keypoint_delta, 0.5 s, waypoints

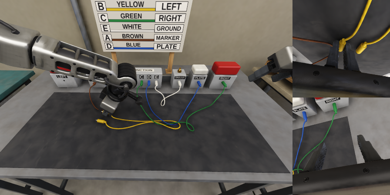R 384 215 326, 1 86 50, 100 0 -3, 66. L -160 368 314, -49 87 12, -25 0 -97, 11. Base. Head 0 43. Camera 387, 0 68 73, 100 0 0

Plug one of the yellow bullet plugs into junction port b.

R500500500 L514469500507500531508500507
